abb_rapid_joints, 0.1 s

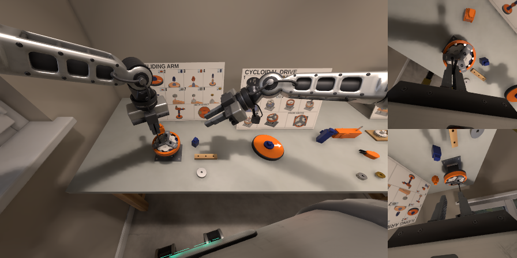R joints 94 69 -109 115 -57 35 128, 421 -150 207, 20 74 -64, -97 26 0, 28. L joints 111 13 -122 93 -70 63 80, 444 39 178, 2 0 -100, 19 -98 0, 5. Torso joints 460. Base. Head -14 49. Camera 116 -19 530, 64 -16 -75, -25 -97 0
T_ROB_R: MoveAbsJ [93.6,69.1,-108.8,115.3,-56.8,35.3,127.7], vmax, fine, tool0;
T_ROB_R: g_MoveTo 27.7;
T_ROB_L: MoveAbsJ [111.0,13.4,-122.4,92.9,-69.6,63.1,79.7], vmax, fine, tool0;
T_ROB_L: g_MoveTo 4.6;
Set_torso [459.8];
Set_base [0.0,0.0,0.0];
Set_head [-14.3,48.7];

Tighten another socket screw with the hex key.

T_ROB_L: MoveAbsJ [109.7,14.1,-121.3,92.9,-71.0,63.7,69.1], vmax, fine, tool0;
T_ROB_L: g_MoveTo 0.4;
